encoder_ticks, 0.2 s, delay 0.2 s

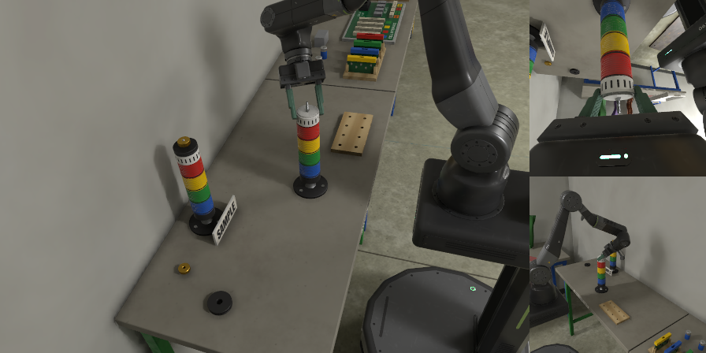R joints 12 35 79 35 97 46, 467 -12 261, -32 64 -70, -89 -45 0, 57. Torso joints 520. Base. Camera 200 856 911, 31 -66 -69, -94 -34 -10
2183,2442,2947,2442,3155,2575,57,520,0,0,2048

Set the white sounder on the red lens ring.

2183,2444,2954,2442,3149,2570,53,520,0,0,2048
